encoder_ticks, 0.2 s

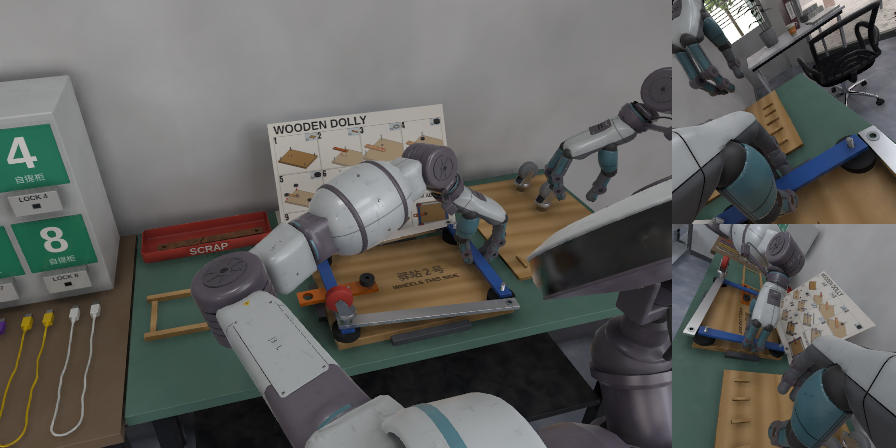R joints 139 70 -94 96 117 -66 -37, 737 -379 164, 0 0 -100, 50 87 0, 39, tips 21 28 153, 30 87 155, 6 87 154. L joints 115 21 -76 91 96 -65 -24, 722 -160 55, -3 -1 -100, 0 100 -1, 19, tips 22 -36 153, 29 -75 155, 6 -76 154. Torso joints 282. Base. Camera -89 341 771, 80 -19 -57, -25 -97 -3
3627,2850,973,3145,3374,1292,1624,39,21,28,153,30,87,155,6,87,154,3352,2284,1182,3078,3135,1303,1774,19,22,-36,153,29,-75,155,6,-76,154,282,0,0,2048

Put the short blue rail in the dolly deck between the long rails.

3627,2850,973,3146,3374,1292,1625,39,21,28,153,30,88,155,6,87,154,3350,2285,1181,3081,3132,1306,1775,4,25,-64,144,29,-54,147,6,-69,151,282,0,0,2048
